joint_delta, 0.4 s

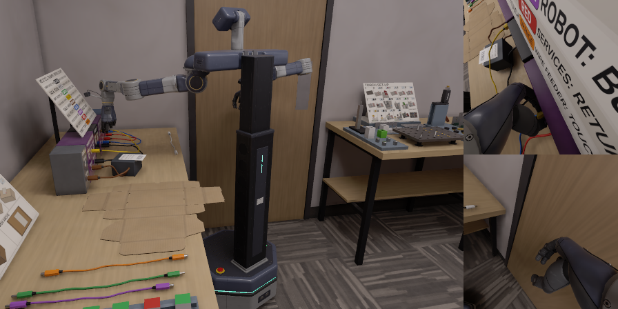R joints 103 96 -106 124 74 -36 37, 378 -329 173, 2 21 -98, 100 -9 0, 29, tips 15 25 125, 23 69 126, 7 68 125, -10 40 66, -21 40 59. L joints 52 82 -89 47 75 -94 155, 550 496 124, 42 -9 -90, 83 -36 43, 14, tips 13 -32 124, 25 -60 126, 7 -61 126, -10 -43 56, -22 -42 51. Torso joints 652. Base. Camera -1274 1182 667, 70 -62 -35, -66 -75 2

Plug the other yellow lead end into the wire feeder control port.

R500500500500500500500499t500500500i500499500m500499500r500500499l500500499 L500500500501500500501511t501505500i499493499m499494499r500501504l500501503 B500500500
